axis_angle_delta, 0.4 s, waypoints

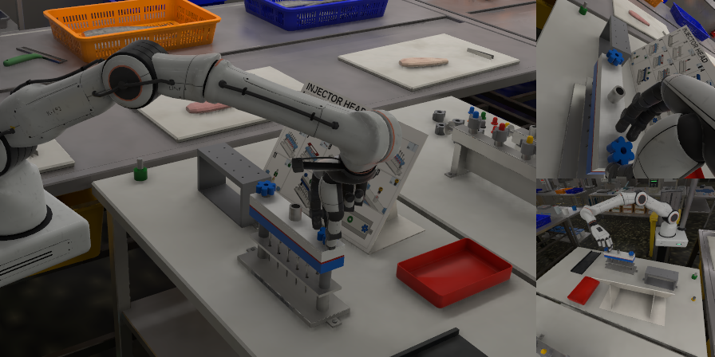R 460 -511 1044, 0 1 -100, 58 82 1, 45, tips 21 33 177, 34 100 178, 9 98 178, -14 57 94, -31 55 85. Base. Camera -518 -1332 1811, 62 63 -46, 72 -69 4

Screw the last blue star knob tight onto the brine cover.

position: 0.0 0.0 0.0; gripper: 3.8; thumb: 0.0 0.0 0.0; index: 0.0 -0.6 0.1; middle: 0.0 -0.8 0.0; ring: 0.0 0.1 -0.1; little: 0.1 0.0 -0.1
base: 0.0 0.0 0.0
